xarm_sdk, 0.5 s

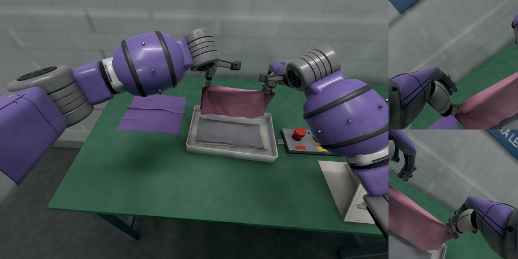R 642 -120 187, 24 2 -97, 97 6 24, 0, tips 15 43 125, 25 49 125, 6 51 126, -10 43 55. L 653 73 196, 24 1 -97, -97 -6 -24, 30, tips 15 -24 124, 24 -69 126, 6 -69 126, -10 -40 66. Base. Head 12 50. Camera 140 16 540, 63 13 -77, 21 -98 0
right.set_servo_cartesian([641.6, -119.8, 187.0, 165.9, -0.2, 93.6])
right.set_gripper_position(0)
right.move_thumb(15.2, 42.6, 125.5)
right.move_index(25.1, 49.1, 125.4)
right.move_middle(6.5, 51.0, 126.4)
right.move_ring(-9.8, 43.5, 55.5)
left.set_servo_cartesian([652.8, 73.2, 195.7, -166.2, -0.2, -86.5])
left.set_gripper_position(265)
left.move_thumb(15.4, -24.1, 124.5)
left.move_index(23.7, -68.9, 125.5)
left.move_middle(6.2, -69.2, 125.6)
left.move_ring(-10.2, -40.3, 65.8)
base.move(0.0, 0.0, 0.0)
head.move(12.0, 50.1)

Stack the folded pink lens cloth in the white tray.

right.set_servo_cartesian([641.5, -120.1, 186.8, 165.9, -0.2, 93.6])
right.move_thumb(22.0, 90.9, 95.2)
right.move_index(15.2, 26.1, 112.4)
right.move_middle(3.5, 26.2, 109.7)
left.move_thumb(15.0, -24.3, 124.4)
left.move_middle(6.4, -69.6, 125.8)
left.move_ring(-10.3, -40.3, 65.2)
base.move(0.0, 0.1, 0.0)
